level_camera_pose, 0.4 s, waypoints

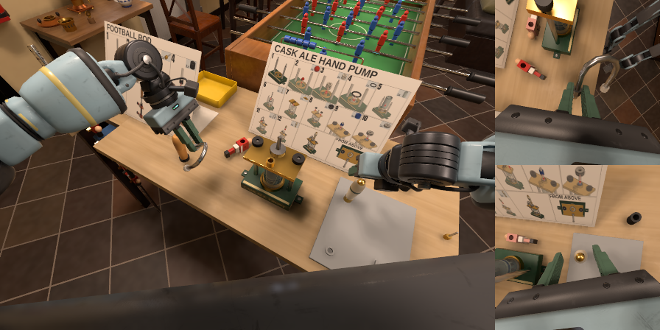R 294 451 300, 8 88 46, 98 0 -18, 56. L -133 414 366, 37 91 -21, -50 1 -86, 16. Base. Camera 580, 0 81 59, 100 0 0
R573613325508588546598500482056 L467604341537591479450501414016 B500500500

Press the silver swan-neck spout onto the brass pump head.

L496587336567564462450500413008
